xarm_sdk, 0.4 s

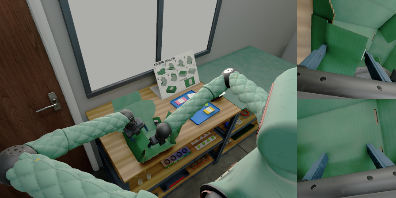R 619 -45 17, 35 -1 -94, -3 -100 0, 90. L 667 40 108, -1 -37 -93, -3 -93 37, 91. Base. Camera 50 389 1022, 62 -42 -66, -56 -83 0
right.set_servo_cartesian([618.6, -44.8, 17.4, 180.0, -20.3, -1.7])
right.set_gripper_position(697)
left.set_servo_cartesian([666.8, 40.5, 108.1, 158.1, 0.1, -1.7])
left.set_gripper_position(701)
base.move(0.0, 0.0, 0.0)

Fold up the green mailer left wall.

right.set_servo_cartesian([618.2, -44.7, 11.5, 180.0, -20.1, -1.6])
left.set_servo_cartesian([661.1, 104.2, 120.5, 163.6, -0.1, -1.7])
left.set_gripper_position(699)
base.move(0.1, 0.0, 0.0)
